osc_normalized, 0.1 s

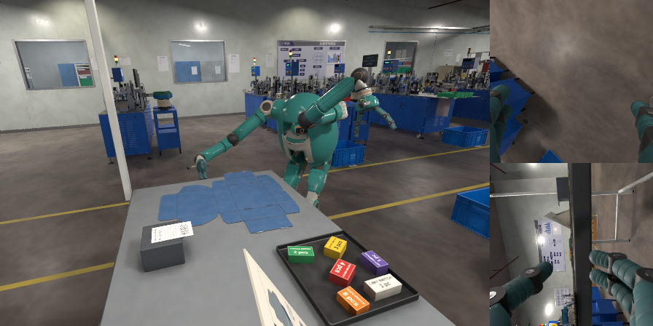R 712 -264 802, 63 78 0, 0 0 -100, 40, tips 0 -29 146, 12 28 146, -12 28 146. L 425 501 1059, 8 36 -93, -7 -93 -37, 126, tips 0 75 145, 12 -74 147, -12 -74 147. Base. Camera 1604 712 1304, -75 -58 -33, -60 80 -3

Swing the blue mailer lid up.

[0.000, 0.000, 0.000, 0.000, 0.000, 0.000, 0.36, 0.000, 0.000, 0.000, 0.000, 0.000, 0.000, 0.000, 0.000, 0.000, 0.132, -0.003, 0.043, 0.131, -0.033, -0.065, -1.00, 0.000, 0.000, 0.000, 0.000, 0.000, 0.000, 0.000, 0.000, 0.000, 0.000, 0.000, 0.000]
